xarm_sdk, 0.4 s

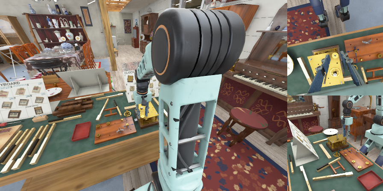R 424 -57 126, 0 0 -100, 0 100 0, 42. Base. Camera 1 103 603, 76 -30 -58, -37 -93 0
arm.set_servo_cartesian([423.6, -57.2, 126.0, -179.8, -0.1, -179.9])
arm.set_gripper_position(258)
base.move(0.0, 0.0, 0.0)

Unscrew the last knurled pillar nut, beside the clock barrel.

arm.set_servo_cartesian([423.4, -56.4, 119.2, -180.0, -0.1, -180.0])
base.move(-0.2, 0.0, 0.0)
